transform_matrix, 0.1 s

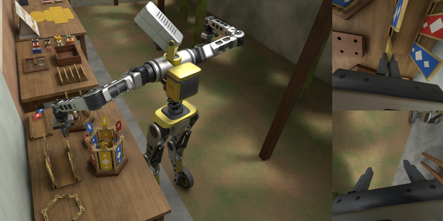R 283 -542 363, 0 0 -100, -24 97 0, 77. L 205 620 157, 1 3 -100, 22 97 3, 5. Base. Camera -952 873 1233, 59 -51 -63, -62 -78 5
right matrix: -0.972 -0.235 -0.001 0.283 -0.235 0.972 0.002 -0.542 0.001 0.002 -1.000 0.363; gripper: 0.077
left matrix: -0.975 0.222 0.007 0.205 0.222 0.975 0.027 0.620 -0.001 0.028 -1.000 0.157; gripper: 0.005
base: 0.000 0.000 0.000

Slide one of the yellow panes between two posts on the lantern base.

right matrix: -0.972 -0.235 -0.001 0.283 -0.235 0.972 0.002 -0.542 0.001 0.003 -1.000 0.363
left matrix: -0.975 0.222 0.008 0.204 0.222 0.975 0.028 0.620 -0.002 0.029 -1.000 0.168; gripper: 0.000
